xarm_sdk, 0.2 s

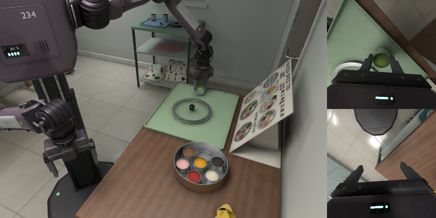R 374 38 132, 0 0 -100, 0 100 0, 110. L 43 720 47, 0 -1 -100, 20 98 -1, 49. Base. Camera 883 113 689, -72 33 -61, 42 91 -1
right.set_servo_cartesian([374.1, 38.1, 132.1, -179.8, -0.1, -180.0])
right.set_gripper_position(850)
left.set_servo_cartesian([43.1, 719.6, 47.1, -179.7, -0.1, 168.4])
left.set_gripper_position(382)
base.move(0.0, 0.0, 0.0)

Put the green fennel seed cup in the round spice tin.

right.set_servo_cartesian([373.8, 36.7, 132.3, -179.9, -0.1, -180.0])
left.set_servo_cartesian([44.1, 717.0, 83.7, -179.6, -0.2, 167.9])
left.set_gripper_position(336)
base.move(0.1, 0.0, 0.0)
